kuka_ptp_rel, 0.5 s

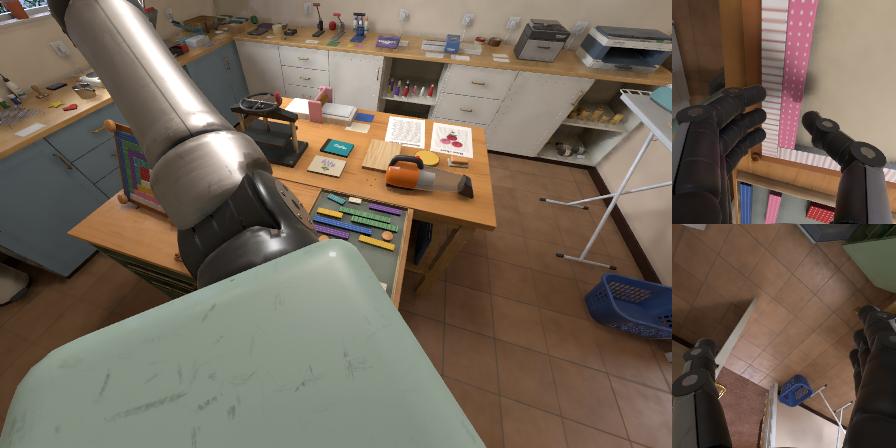R joints -3 135 20 123 -72 44 50, 389 -357 443, 0 0 -100, 0 100 0, 126, tips 0 -75 145, 23 74 147, 0 74 147, -23 74 147. L joints 27 120 -118 105 -11 17 -56, -68 612 73, -13 -14 -98, 63 75 -19, 33, tips 0 26 145, 23 -25 147, 0 -24 147, -23 -25 147. Torso joints 866. Base. Head 64 52. Camera 84 68 727, 27 55 -79, 90 -44 0

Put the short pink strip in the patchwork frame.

R: PTP_REL {A1 -0.05, A2 -0.02, A3 0.03, A4 0.07, A5 0.05, A6 -0.06, A7 0.10}
L: PTP_REL {A1 0.59, A2 1.15, A3 12.95, A4 18.57, A5 -8.39, A6 -18.15, A7 8.36}
L: GRIP(32.2)
L: SET_index({index_x 0.0, index_y 1.1, index_z 0.1})
